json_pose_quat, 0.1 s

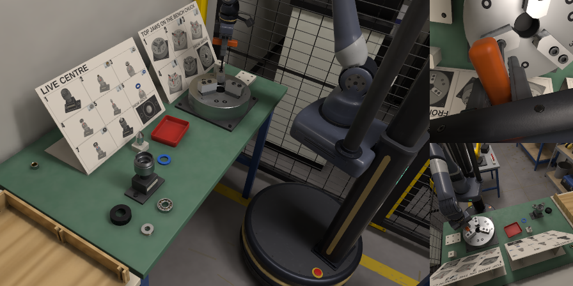R 523 177 215, 0 0 -100, -66 75 0, 20. Base. Camera -291 1123 863, 47 -57 -67, -70 -71 11
{"arm": {"position": [0.523, 0.177, 0.215], "rotation": [0.001, 0.351, -0.936, 0.000], "gripper": 0.020}, "base": [0.000, 0.000, 0.000]}

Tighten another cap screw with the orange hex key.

{"arm": {"position": [0.523, 0.178, 0.223], "rotation": [0.002, 0.459, -0.888, 0.001], "gripper": 0.000}}
